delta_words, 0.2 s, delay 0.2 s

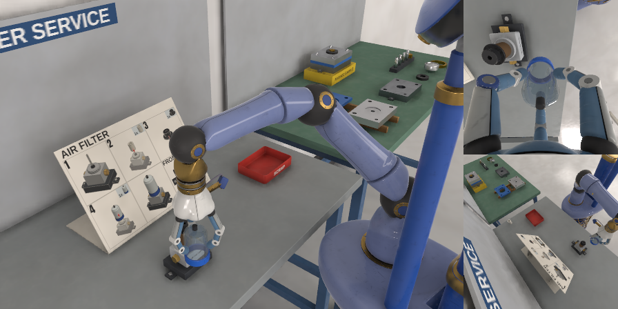R -91 668 725, 0 100 1, 28 1 -96, 48, tips 0 -33 146, 28 16 146, -28 16 146. Base. Camera 1699, -1 52 85, 100 2 0

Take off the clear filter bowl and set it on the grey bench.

R right 16 down 77 near 30 cw 40 close 15t500519494i476486489m523487490 B500500500
